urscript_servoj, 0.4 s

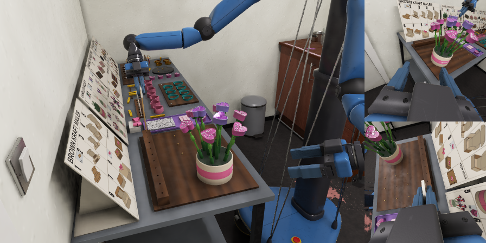R joints 14 48 43 41 -95 -94, 695 -216 239, 9 65 -75, 99 -14 0, 10. L joints 57 4 91 70 -103 -90, 438 391 205, 66 -66 -36, -71 -71 0, 73. Torso joints 839. Base. Camera 899 829 660, -30 -83 -48, -93 37 -6
servoj([0.2408, 0.8402, 0.7481, 0.7180, -1.6520, -1.6328]) # right
rq_move(229) # right
servoj([0.9924, 0.0780, 1.5808, 1.2140, -1.7922, -1.5653]) # left
rq_move(58) # left
set_torso([0.839])
set_base([0.000, 0.000, 0.0000])

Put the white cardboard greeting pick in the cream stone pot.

servoj([0.1934, 0.6768, 1.1292, 0.7417, -1.7855, -1.4501]) # right
rq_move(235) # right
servoj([0.9932, 0.0779, 1.5809, 1.2143, -1.7929, -1.5657]) # left
set_base([0.000, 0.000, -0.0002])
